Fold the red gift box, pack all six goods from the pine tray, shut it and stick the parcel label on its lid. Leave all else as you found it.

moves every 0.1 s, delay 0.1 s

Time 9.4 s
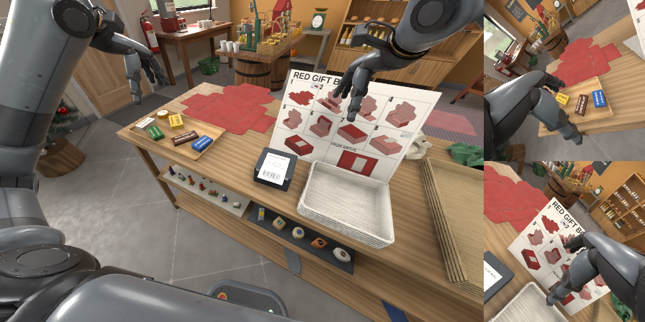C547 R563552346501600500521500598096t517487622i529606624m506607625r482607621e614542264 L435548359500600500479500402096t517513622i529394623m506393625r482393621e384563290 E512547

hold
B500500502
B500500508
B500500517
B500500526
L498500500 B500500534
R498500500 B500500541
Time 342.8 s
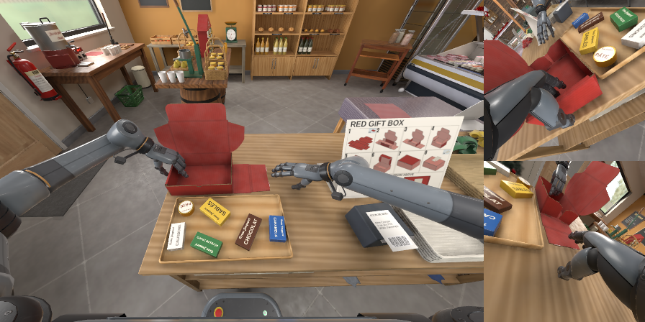C546 R547633344483598512418479553080t517539623i532632608m506639613r479633608e621563256 L426629357500600500400500496049t517480624i529398625m506431625r486433621e381568277 E500546

Lt500497500m500505500r500504500
Lt500497500m500505500r500504500
Lt500497500m500505500r500504500
Lt500497500m500505500r500504500
Rt500501500 Lt500497500m500505500r500505500
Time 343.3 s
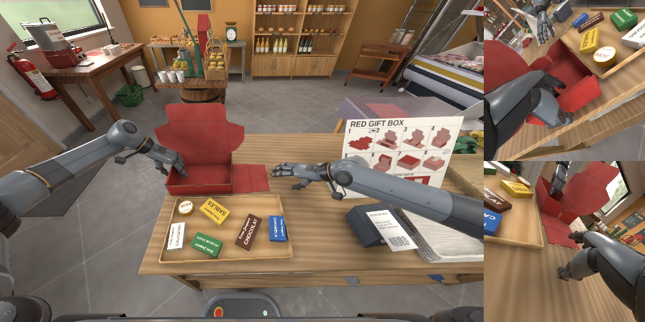C546 R547633344483598512418479553081t517539623i532632608m506639613r479633608e621563256 L426629357500600500400500496041t517476624i529398625m506438625r486438621e381568277 E500546

Lt500497500m500506500r500505500
Lt500497500m500506500r500505500
Lt500497500m500506500r500505500
Lt500497500m500501500r500505500
Rt500499500 Lt500497500m500499499
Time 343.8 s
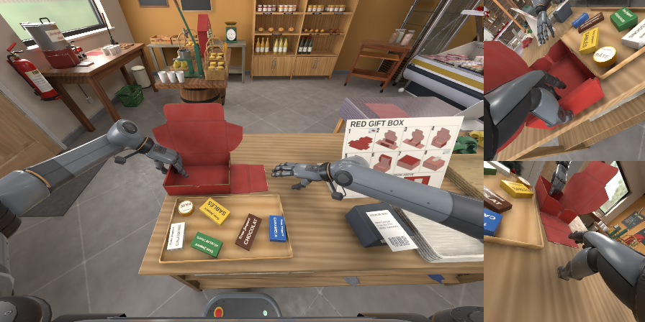C546 R547633344483598512418479553080t517539623i532632608m506639613r479633608e621563256 L426629357500600500400500496033t517472624i529398625m506446625r487446621e381568277 E500546

Lt500501500m500502499r500497500
Lt501484495i499509502m500507497r498481500
Lt503470487i499519503m500511495
Lt505462481i498524503m500513493
Lt505467484i499518502m500515492
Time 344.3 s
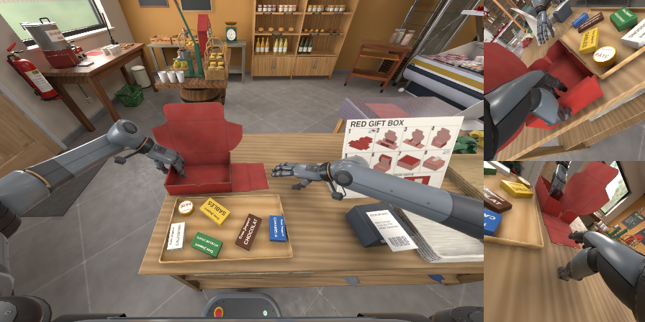C546 R547633344483598512418479553081t517539623i532632608m506639613r479633608e621563256 L426629357500600500400500496020t517464622i527412628m506445625r485430621e381568277 E500546

Rt500501500 Lt504472486i499511500m500519490r500502499
Lt502476488m500521490r501507498
Lt501468486i499512495m500525489
Lt499466484i499513493
Lt499465483i499511494m500524487r500503500
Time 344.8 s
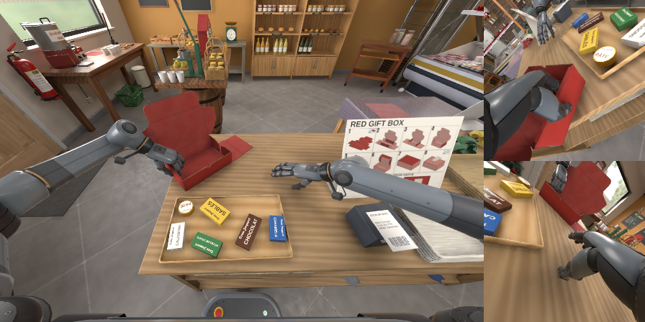C546 R547633344483598512418479553080t517539623i532632608m506639613r479633608e621563256 L426629357500600501400500496004t522457622i526428627m506446626r486435620e381568277 E500546

Rt500499500
Lt499465481i500509498m500526485r500503500
hold
Lt498465480i500509498m500526484r500503500
hold
Rt500501500
Lt497466480i500509498m500527483r500503500
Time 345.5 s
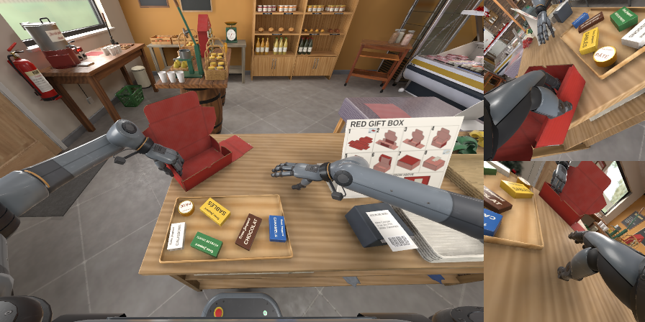C546 R547633344483598512418479553080t517539623i532632608m506639613r479633608e621563256 L426629357500600501400500496004t522456623i526427625m506445627r486440620e381568277 E500546

hold
L500500500500503500500
L500500500500505500500t496466480i500509498m500528482r500503499
Rt500499500 L500500500499507500500
R501500500 L500500500499509500500
L500499500499510501500t495466480i500509498m500527483r500501500
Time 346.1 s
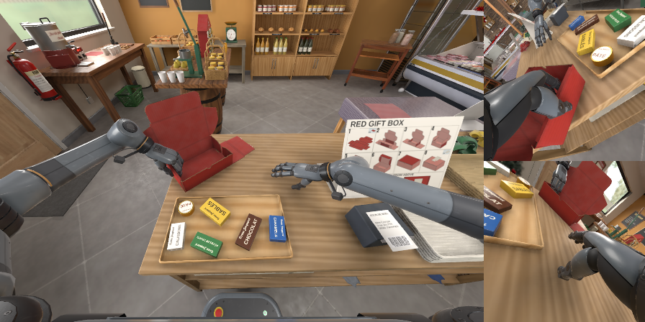C546 R547633344483598512418479553080t517539623i532632608m506639613r479633608e621563256 L426629357500600501400500503004t521456623i526427625m506445627r487444619e382568278 E500546

R501500500 L500499500499510501500
L500500500499509500500
R501500500t500501500 L500500500500509500500t494466480i500509498m500526484r500501500
L500500500500510501500
R502500500 L500499500499510501500i500508498m500526483r500501500
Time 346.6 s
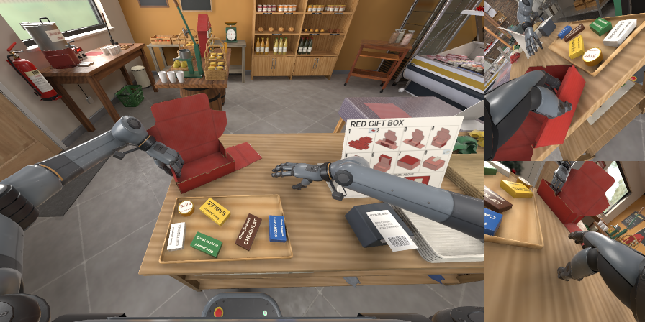C546 R547633344483598512418479553080t517539623i532632608m506639613r479633608e621563256 L426628357501600501402500520004t521456623i526427625m506445627r487445619e385569282 E500546

L500499501499509501500i500508499r500501500
R501499500 L500500500499509501500
Rt500499500 L500500500499510500500t494467480i501508499m500527483r500501500
L500500500500510500500t493467480i501509498r500501500
R501500499 L500500500500509501500i501508498m500528482r500501500
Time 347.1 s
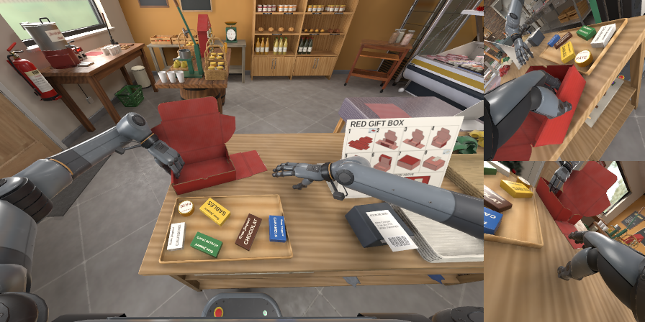C546 R548633344483598512418479553080t517539623i532632608m506639613r479633608e621563256 L425628357501600501407501538004t520456623i526426625m506444627r487446619e389569286 E500546

L500500500499509501500i501508498
R501500500 L500500500499510501500i501508499
Rt500501500 L500500500500510501500t493467480i501508499r500499501
R501500500 L500500500500510501500i501508499
L500501500499509500500i501508499r500498501
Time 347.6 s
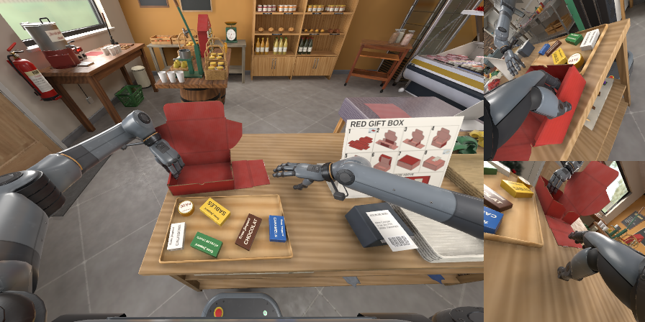C546 R548633344483598512418479553080t517539623i532632608m506639613r479633608e622563255 L425628357501600501417500555004t520456623i526426625m506444627r487447619e393569291 E500546

R501500500 L498501500500506498500t492467480i501508499r500498501
R501500500 L497501499500503495500i501508499
R501500500t500499500 L496501499500502493500i501508499r500499500
L496501500500501491500i501508499r500499500
L495502500500500491500i501508499
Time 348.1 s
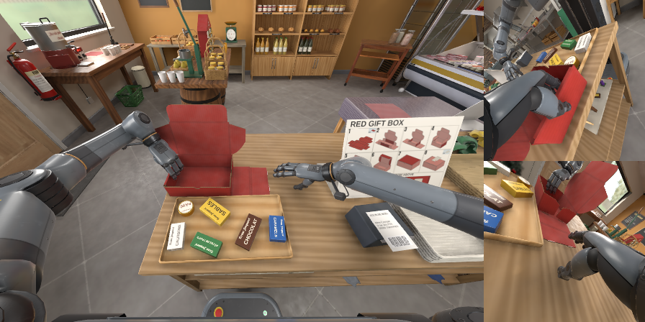C546 R548633344483598512418479553080t517539623i532632608m506639613r479633608e622563255 L425629357509600501422506562004t519455623i526426625m506443628r487445620e394570292 E500546

L495501499500500492500t493468481i501509498r500502499
R501500500 L494501499500501492500i501509498
R501500500t500501500 L494501499501501491500t493469481i501509498
R501500500 L495501499501501491500i501509498
R501500500 L496501499500501492500i501509498
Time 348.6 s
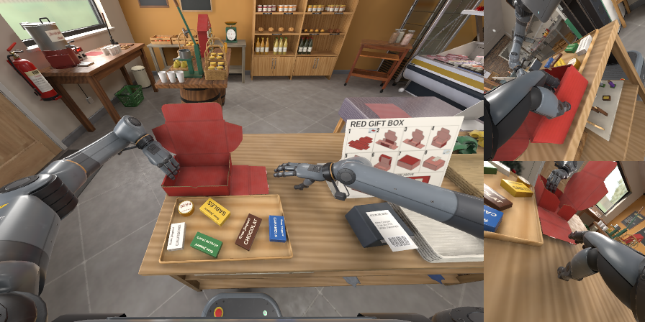C546 R549633344483598512418479553080t517539623i532632608m506639613r479633608e622563255 L422629357525597502423519561004t519454622i526425625m506442628r487446619e395573291 E500546

L497501499500501493500i501508499
L498501499500501495500t494470482i501508499
Rt500499500 Li501507499
Li501508499r500499500
Li501509499
